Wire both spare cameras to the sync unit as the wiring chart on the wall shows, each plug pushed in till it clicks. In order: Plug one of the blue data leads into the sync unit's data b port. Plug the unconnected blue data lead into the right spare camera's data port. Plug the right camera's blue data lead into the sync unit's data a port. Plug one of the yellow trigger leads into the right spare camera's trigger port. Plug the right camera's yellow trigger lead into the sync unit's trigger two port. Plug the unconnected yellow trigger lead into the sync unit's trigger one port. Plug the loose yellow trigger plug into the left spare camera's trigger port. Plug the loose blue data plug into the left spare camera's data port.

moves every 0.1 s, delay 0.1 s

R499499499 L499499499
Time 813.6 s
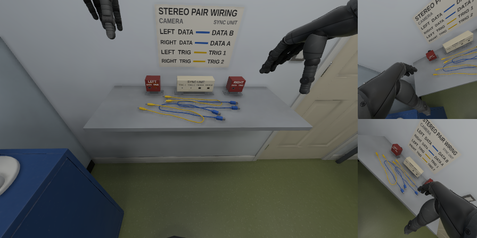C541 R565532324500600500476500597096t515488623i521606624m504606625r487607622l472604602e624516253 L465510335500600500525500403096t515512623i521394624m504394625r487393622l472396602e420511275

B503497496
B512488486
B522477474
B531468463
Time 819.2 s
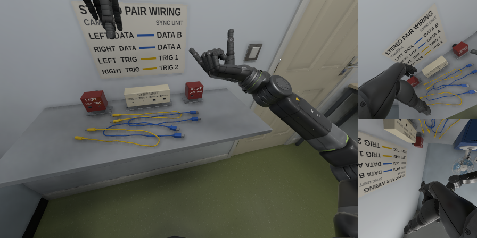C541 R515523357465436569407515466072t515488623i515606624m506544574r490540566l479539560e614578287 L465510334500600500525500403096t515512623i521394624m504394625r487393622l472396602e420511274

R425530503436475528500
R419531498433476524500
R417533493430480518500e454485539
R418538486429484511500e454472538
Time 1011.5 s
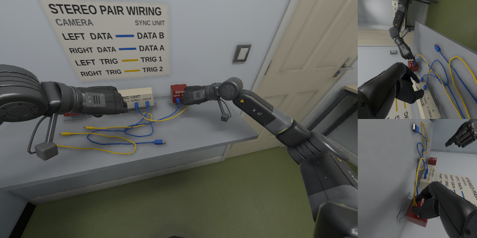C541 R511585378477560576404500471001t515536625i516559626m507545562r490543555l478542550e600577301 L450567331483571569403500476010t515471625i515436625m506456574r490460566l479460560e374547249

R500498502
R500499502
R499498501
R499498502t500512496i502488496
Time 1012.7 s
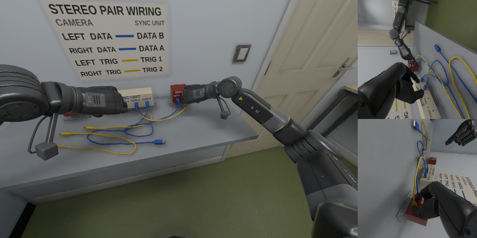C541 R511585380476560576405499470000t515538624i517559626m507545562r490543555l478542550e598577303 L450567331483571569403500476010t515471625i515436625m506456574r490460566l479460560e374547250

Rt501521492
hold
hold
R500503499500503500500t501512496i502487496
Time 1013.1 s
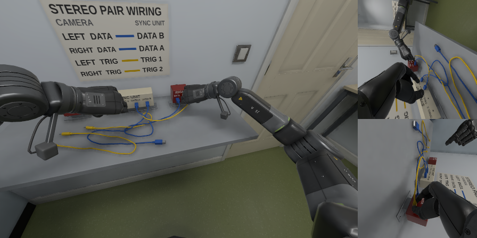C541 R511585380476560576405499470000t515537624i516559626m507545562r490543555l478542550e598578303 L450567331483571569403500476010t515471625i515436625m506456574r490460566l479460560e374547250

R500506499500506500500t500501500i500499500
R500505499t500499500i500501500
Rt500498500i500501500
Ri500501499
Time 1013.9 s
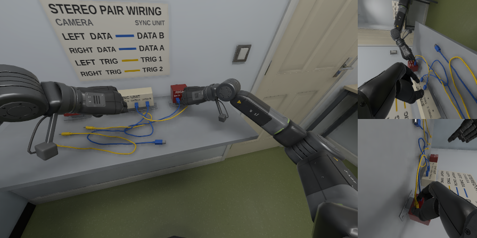C541 R511587380480560577403499475008t515531624i515564626m507544565r490541558l478541552e599578302 L450567331483571569403500476010t515471625i515436625m506456574r490460566l479460560e374547249

Rt500506500i501494500m499499510r500499508l501498507
R499498499t500506500i501493500
R498497499i501493500l500500504
Rt500505500i500497500
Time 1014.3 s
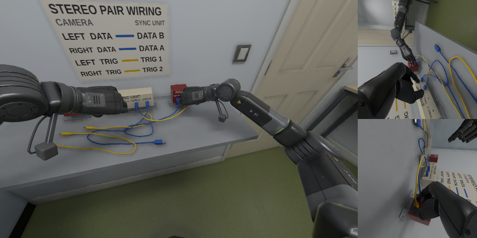C541 R511587380480560577403499475001t515535625i516559626m506543574r490540565l479539559e599578302 L450567331483571569403500476010t515471625i515436625m506456574r490460566l479460560e374547249

Rt501511497i502488496m500500499l500501500
Rt502522491i504478490m500500497r500500497l501500497
Rt504531484i506469483l501500497
R500497499m500500497r500500497
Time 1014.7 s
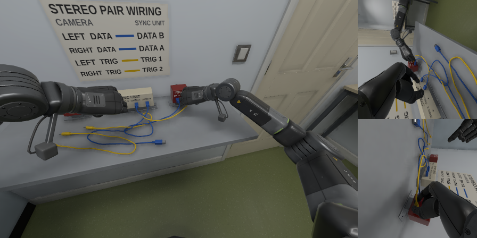C541 R511587380480560577403499475000t515538624i516556625m506544572r490540563l479539557e599578302 L450567331483571569403500476010t515471625i515436625m506456574r490460566l479460560e374547249

R500496500t502524490i504477490m500500497r500500497l501500498
R500496501t501516494i502485494m500500497l500500498
R500496503t502517494i503484494m500500497r500500497l500500498
R499497505t502521492i504479491m500500497r500500497l500500498
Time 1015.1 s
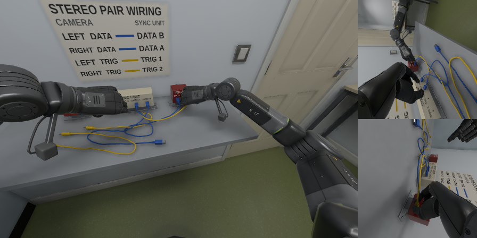C541 R511587381480561577403499475000t516537624i517557625m506544568r490540560l479539554e598578303 L450567331483571569403500476010t515471625i515436625m506456574r490460566l479460560e374547250

R499497506t502524490i504476489m500500497l500501498
R499498508t501527488i504473487m500500497r500501497l500501498
R499498509t502530485i505470484m500500497l500501498
R499497509t502532483i505469482m500500497
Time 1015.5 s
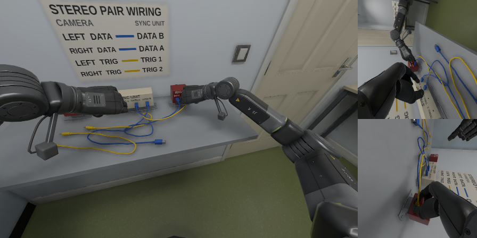C541 R510588383480561576403500475000t521546621i517551624m506544564r491541557l479541552e597578303 L450567331483571569403500476010t515471625i515436625m506456574r490460566l479460560e374547249

R499492506t500524486i504476485m500501498r499501499l500501499
R500492504t498523487i505473484
R500492504r499502499
R499492504
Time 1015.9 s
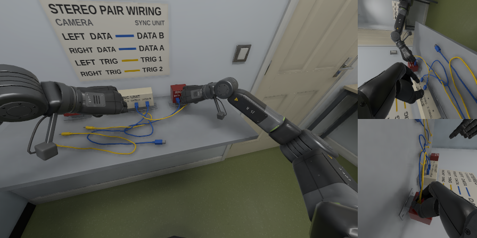C541 R510588384480561576403500475000t523547621i517552624m506545563r490542556l478541551e596578304 L450567331483571569403500476010t515471625i515436625m506456574r490460566l479460560e374547250

R500492501
R501492496t496523488
R501492493
hold
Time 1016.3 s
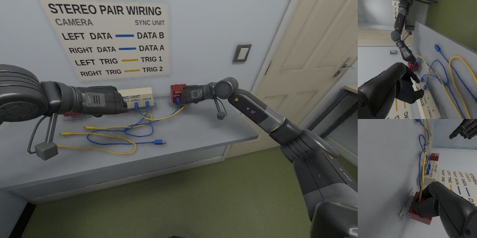C541 R511588382480561577403500475000t523547621i517552624m506545563r490543556l478541551e597578303 L450567330483571568403500476010t515471625i515436625m506456574r490460566l479460560e374547249

Ri506471483
hold
Rt497524487
R500493496t497518491i504477488
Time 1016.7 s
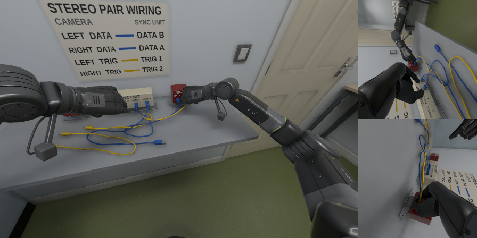C541 R511588382480561577403500475000t523547621i517553625m506545563r490543556l478541551e597578302 L450567330483571569403500476010t515471625i515436625m506456574r490460566l479460560e374547248

R499495498t499506497i502492497
R499497499t500499500i499500500
Ri499501500
Rt498497500i499502499m500500501r500500501l500500501
Rt496492501i499505499m500500502r500499502l500499502
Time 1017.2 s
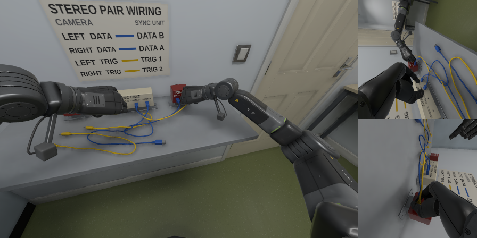C541 R510588383480560577403499475000t524544622i516556625m506545564r490543556l478541552e597578303 L450567331483571569403500476010t515471625i515436625m506456574r490460566l479460560e374547249

Rt493486502i499509500m500501504r500498506l501497503
Rt491484502i499510500m500499506r500499504l501498505
R500500499t493488502i499509501m500499504l501499503
Rt497496501i498509501m500498505r500500502l500500502
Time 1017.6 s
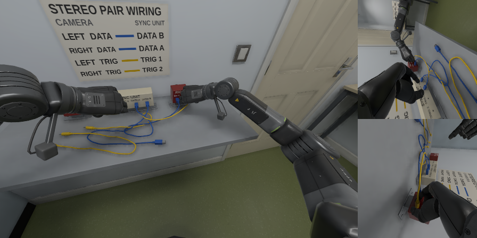C541 R510587383480560577403499475010t515528624i516562624m506544569r490541561l479539556e597578303 L450567331483571569403500476010t515471625i515436625m506456574r490460566l479460560e374547249

R498500499t500501500m500499504l500500502
Rt501503500r500500502
R497499498499500500500m500500502r500500502l501500502
R497498496497500499500r500500502l501500502
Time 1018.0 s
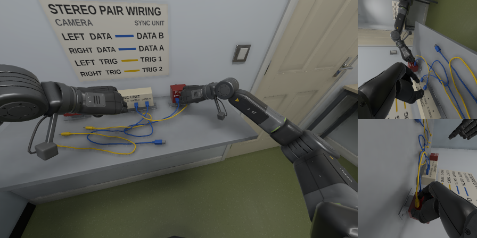C541 R511587383480560577403499475009t515529624i515564625m506543573r490541563l478539558e597578303 L450567331483571569403500476010t515471625i515436625m506456574r490460566l479460560e374547250

R497496494495500498500i499506501r500500502
R497495492494500498500i499506502
R498496491494500498500r500499501
hold
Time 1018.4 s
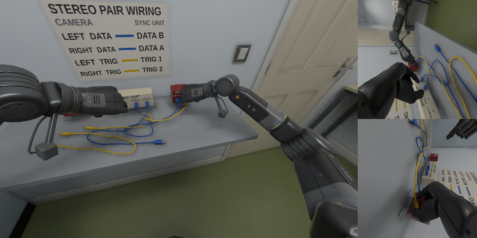C541 R511586381481566573403500475010t515530624i515567626m506543574r490541565l479539559e596576304 L450567331483571569403500476010t515471625i515436625m506456574r490460566l479460560e374547249

R498499496
Ri499502500
Ri499501500
Ri499500500
hold
Rt500501500i500498500
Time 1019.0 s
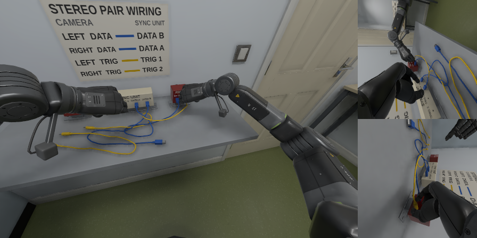C541 R510586380481567572403500475010t515530624i515566626m506543574r490540566l479539559e596576305 L450567331483571569403500476010t515471625i515436625m506456574r490460566l479460560e374547249

R499499499t500505500i501492499
Ri501492499
Rt500505500i501493500
Rt500499500i501495500
Rt500501499i500498499
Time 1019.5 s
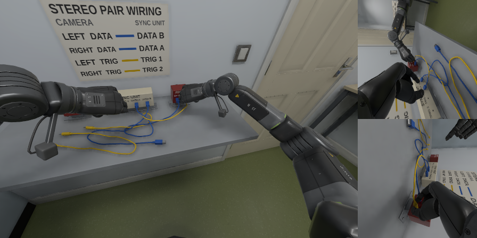C541 R510587380481567572403500475003t515533625i516559626m506543574r490540566l479539559e596576305 L450567331483571569403500476010t515471625i515436625m506456574r490460566l479460560e374547249

R500498499t500508497i501493497m500500499r500500499l500500499
Rt501515496i502489496m500500497r500500497l500500497
Ri502489496l501500497
Rm500500497r500500497
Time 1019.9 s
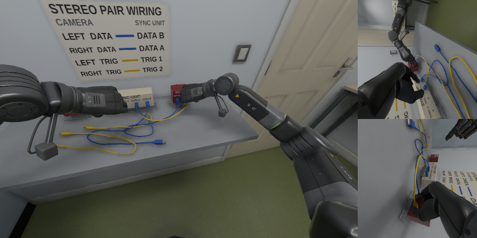C541 R510586380481567572403500475000t515535624i516557625m506543571r490540563l479539557e596576305 L450567331483571569403500476010t515471625i515436625m506456574r490460566l479460560e374547249

Ri502488496m500500497r500500497l501501497
Rt501513496m500500497
Ri502487495m500500497r500500497l500500498
Rm500500497r500501497l500500498
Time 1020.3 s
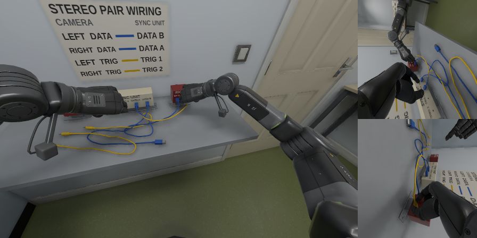C541 R510586380481567572403500475000t515535624i516557625m506544567r490540560l479539554e596576305 L450567331483571569403500476010t515471625i515436625m506456574r490460566l479460560e374547249

Rt502514495m500500497
Rm500500497r500501498l500501498
Ri502487495r500501498
Ri502486495m500501498l500501499
Rt501510497i501491497
Rt500502499i500498499m500500501r500500501
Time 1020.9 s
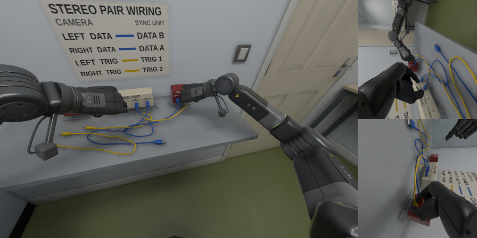C541 R510586380481567572403500475001t515535624i516557625m506544564r490542557l478541551e596576305 L450567331483571569403500476010t515471625i515436625m506456574r490460566l479460560e374547249

Rt500499500i500501500l500499501
Rt500499500i500501500
Rt500498500i500502500
Rt500498500i500502500
Ri500502500
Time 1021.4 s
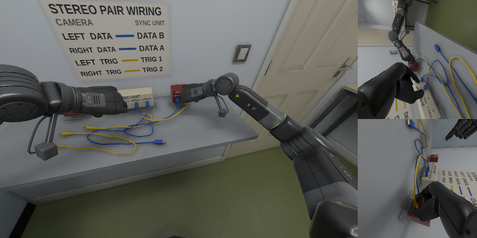C541 R510586380481567572403500475005t515532624i516560625m507544565r490542558l478540552e596576305 L450567331483571569403500476010t515471625i515436625m506456574r490460566l479460560e374547249

Ri500502500m500499501r500499501l501500501
Rm500500502r500500503l501499502
R500498499i499501500m500498504r500500504l501499505
Rm500500506r500499503
Rr500500502
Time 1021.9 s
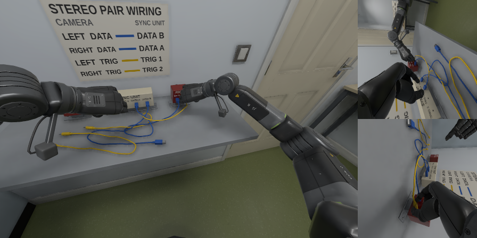C541 R510586380481567572403500475006t515531624i516562625m507542568r490541561l479539556e596576305 L450567331483571569403500476010t515471625i515436625m506456574r490460566l479460560e374547249

R500498498m500501504r500500502l500500502
Rr500500502
Rm500500502r500500502
Rr500500502l500500501
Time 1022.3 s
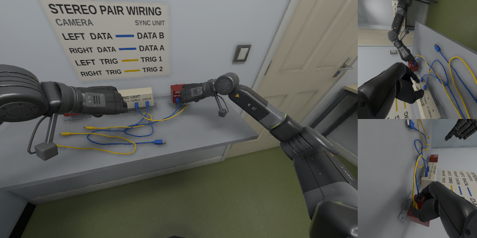C541 R510586380481567572403500475006t515531624i515562625m507543574r490541565l479539559e596576305 L450567331483571569403500476010t515471625i515436625m506456574r490460566l479460560e374547249

hold
Rt500501500i500499500
Rt500505500i501495500
hold
Rt500502500i501495500
Rt500503499i500497499
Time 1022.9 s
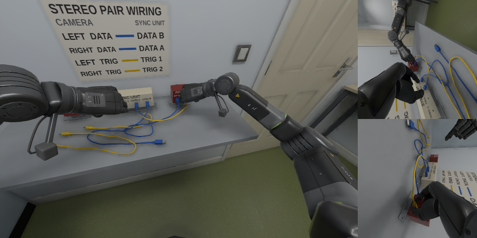C541 R510586380481567572403500475002t515533625i516559626m507543574r490541565l479539559e596576305 L450567331483571569403500476010t515471625i515436625m506456574r490460566l479460560e374547249

Rt501516494i502484494m500500498r500500499l500501499
Rt503529488i505473487m500500497r500500497l501500497
Rt504534483i506468482m500500497l501501497
Rt504533484m500500497r500500497
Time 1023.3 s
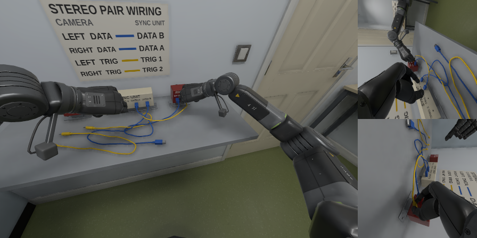C541 R510586380481567572403500475000t515536624i516557625m507543571r490541563l479539557e596576305 L450567331483571569403500476010t515471625i515436625m506456574r490460566l479460560e374547249

Ri507468482m500500497r500500497l501500498
Rt504528488i505472486m500500497l500500498
R500498499t502521492i503479491m500500497r499500497l500500498
R500498500t502515495i503485494m500500497l500500498
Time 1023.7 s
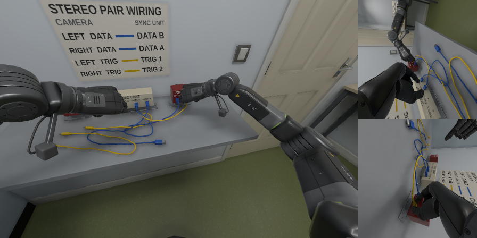C541 R510586380481567572403500475000t515536624i517557625m507543567r490541560l479540554e596576305 L450567331483571569403500476010t515471625i515436625m506456574r490460566l479460560e374547249

R500498501t502516495i501484494m500500497r500501497l500501498
R500499502t502520492i500480491m500500497l500501498
R500499505t503524490i503477489m500501498r500501498
R500499507t504527488i505474487r499501499l500501499
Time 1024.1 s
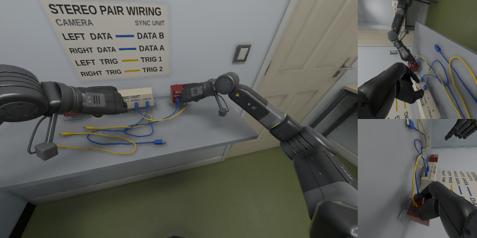C541 R510586381481567572403500475000t516536624i517557625m507544564r490542557l479541552e595576305 L450567331483571569403500476010t515471625i515436625m506456574r490460566l479460560e374547250

R500499508t504530486i505471485m500501499
R500499510t503533484i506469483r500501499l500501499
R500499510r500501499
R500500511
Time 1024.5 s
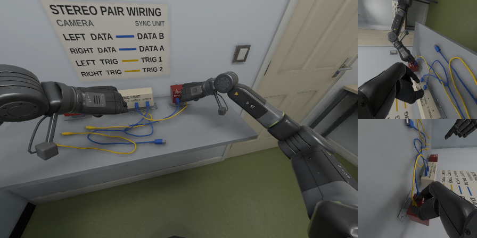C541 R510586383481568571403500474000t518536624i516556625m507545563r490543556l478542551e594576307 L450567331483571569403500476010t515471625i515436625m506456574r490460566l479460560e374548251

Ri506469483
hold
R501500502
R502501497
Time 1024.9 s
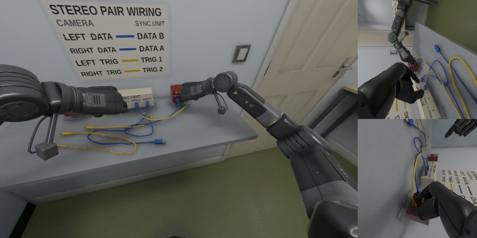C541 R510586383481567572403500475000t517536624i516556625m507545563r490543556l478542551e594576307 L450567331483571569403500476010t515471625i515436625m506456574r490460566l479460560e374548250

R502501495
hold
hold
hold
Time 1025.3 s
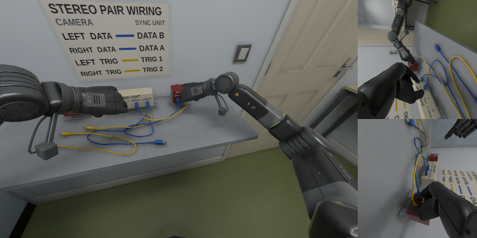C541 R511586382481567572403500475000t515536624i516557625m507545563r490543556l478542551e595576305 L450567331483571569403500476010t515471625i515436625m506456574r490460566l479460560e374547249

Rt502523491i504479491 L498500499501497500500i500499500
Rt501506498i501495498 L495502500501494500500
R501497496t500499500i500501500 L491504501501489501500
R501493495t501499500i500501500 L488506502501484502500
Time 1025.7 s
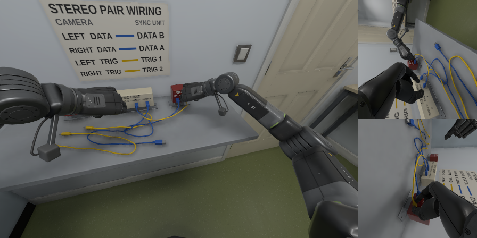C541 R511586381481567572403500475002t515534624i516558625m507545563r490543556l478542551e595576305 L448568331478570568405500468010t515471625i515435625m506456574r490460566l479460560e374548249

R502486490t501498500i500501500 L487506504502481502500
R502480484t501498500i500502500 L485506505502480502500
R499476474499500500500t500494500i499505500m500499503r500499502l500499502 L485507506502480502500
R495473465498500500500t500496500m500500504r500499504l500499503 L485508506502480502500
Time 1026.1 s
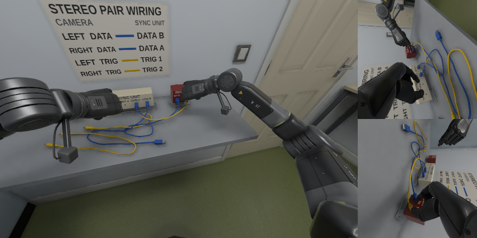C541 R511579376481567572403500475006t515531624i516561625m507544564r490542556l478542551e598573304 L441571333459568561417499445010t515471625i515435625m506456574r490460566l479460560e375548252

R488474457498500500500m500497505r500497505l501498506 L485508505502480502500e508498512
R482476453498500499500i500502500m499499507r500499506l500499504 L484508505502480502500
R479479451498500499500r500500504l500500503 L484508504502479502500
R480481454498500499500r500500504l500500502 L483508505502479502500
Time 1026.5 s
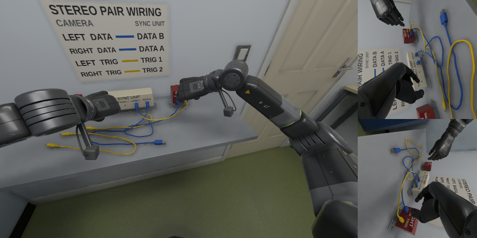C541 R505571359482569570403500475010t515529624i515565625m506543571r490541563l478540557e599569305 L435575335442566548435499424010t515471625i515435625m506456574r490460566l479460560e379548257

R486486463498500500500m500500502r500500502 L484508506502480502500
R491490474498500500500m500501502r500500502l501500501 L485508507501480502500
R496495486r500500501l501500501 L486509507501480503500
L485508507502479503500
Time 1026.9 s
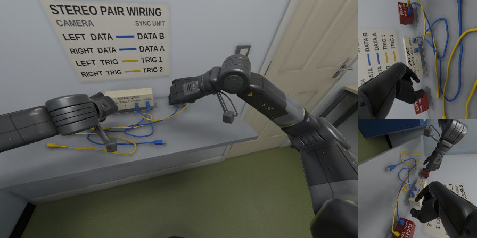C541 R501567347482571568403500476010t515529624i515565625m506543574r490540565l479540558e597567306 L428578338429563532458499409010t515471625i515435625m506456574r490460566l479460560e383549264

L485509506502480502500e513501515
Rl500499501e502497500 L484509506502481502500
L483510506501484502500
L482513506501487501500
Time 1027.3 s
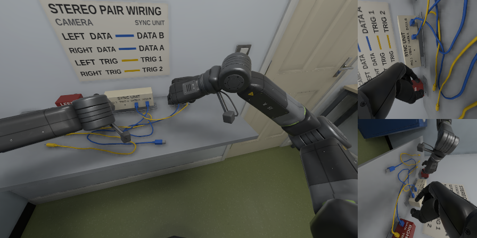C541 R501566347482571568403499475010t515529624i515565625m506544574r490540566l479539559e598566306 L422582339422561514483500401010t515471625i515435625m506456574r490460566l479460560e388550268

L482517506501493501500
L483520506
L486516504500499500500
L490511502
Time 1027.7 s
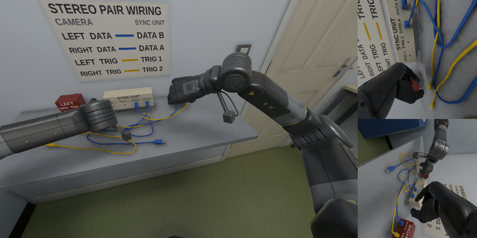C541 R501566347482571568403499475010t515529624i515565625m506544574r490540566l478539560e598566306 L415589342421560508490500401010t515471625i515435625m506456574r490460566l479460560e387554268

L495504501
hold
L500499499
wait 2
L498504498500499500500
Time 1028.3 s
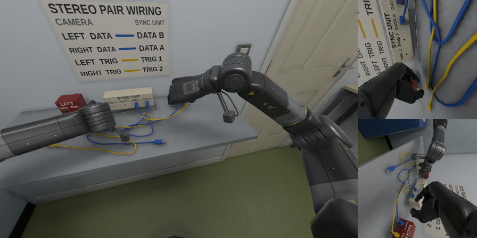C541 R501566347482571568403499475010t515529624i515565625m506544574r490540566l478539560e598566306 L414591342421560508490501401010t515471625i515435625m506456574r490460566l479460560e387555267

L496509498500498500500
L495513498500497500500
L496512499
L498510499
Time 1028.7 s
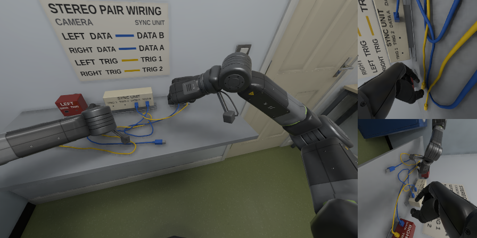C541 R501566347482571568403499475010t515529624i515565625m506544574r490540566l478539560e598566306 L412596342420560506493500400010t515471625i515435625m506456574r490460566l479460560e387557267

L499507499
L499504499
hold
hold
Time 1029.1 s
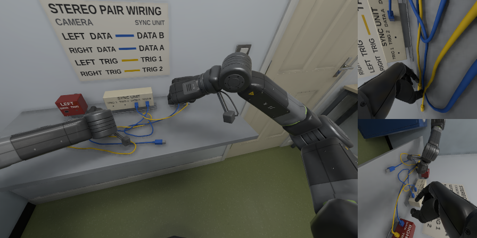C541 R501566347482571568403499475010t515529624i515565625m506544574r490540566l478539560e598566306 L412597342420560506493501400010t514471625i515436625m506456574r490460566l479460560e387558267

hold
Lt500494500i500504500
hold
Lt501494500i501504500
Lt501494500i501506500
Lt501495500
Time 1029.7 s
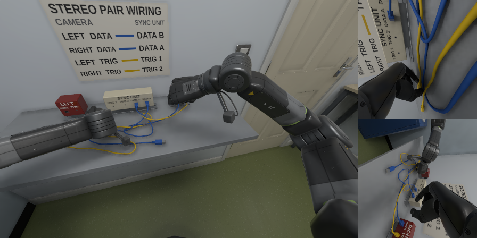C541 R501566347482571568403499475010t515529624i515565625m506544574r490540566l478539560e598566306 L412597342420560506493501400003t515465625i515438626m506456574r490460566l479460560e387558267

L500501498500500500500t500494500i501507500
Lt501493497i501508497m500500499r500500499
Lt502487494i503515494m500500497r500500497l500500497
L499500498t503481492i504521491
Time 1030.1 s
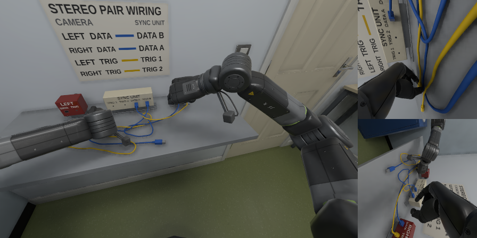C541 R501566347482571568403499475010t515529624i515565625m506544574r490540566l478539560e598566306 L412597342420560507493501400000t515462624i515439626m506456573r490460565l479460559e387558267

L499498499t502482493m500500497r500500497l501500497
L502494498500502500500i503519493m500500497r500500497l501499498e499494499
L508489498500506500500m500500497r500500497l501499498
L516484497500512500500t502488496i502513495m500500497r500500497l500500498
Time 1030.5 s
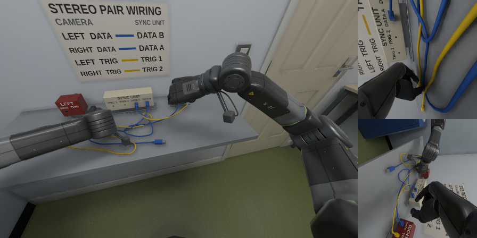C541 R501566347482571568403499475010t515529624i515565625m506544574r490540566l478539560e598566306 L413595342420560509490501401000t515462624i516440626m507456569r490460561l479460555e386557267

L524481495500517500500t501493498i501509497m500500497r500500497l500500498
L527480495500519500500m500500497l500500498
L528480497500520500500m500500497r500499498l500499498
L526484502500520500500m500500497l500499498
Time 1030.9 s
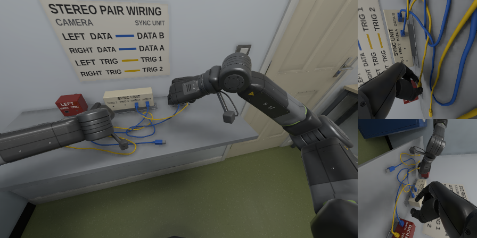C541 R501566347482571568403499475010t515529624i515565625m506544574r490540566l478539560e598566306 L423588342425560528466501406000t515463624i516440625m507456566r490460558l479459553e384554265

L527490507500520500500e498494498
L527495512500520499500t502490497m500499498r499499499l500499499e500496500
L527497515500520499500t502491497
L525496516500520500500t502489497i502510497r500499499
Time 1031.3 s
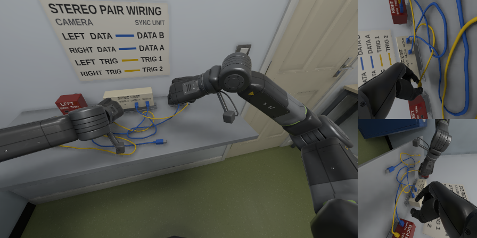C541 R501566347482571568403499475010t515529624i515565625m506544574r490540566l478539560e598566306 L433586346434560545445501417000t515463624i516440625m507455563r490459557l478458551e384552265

L524496516500521500500t502488496i502512496r500499499
L519497514500521500500t502486495i502514495r500498499
L510499511500521499500t502484494i502516494
L502501509500520499500t502483493i503518493
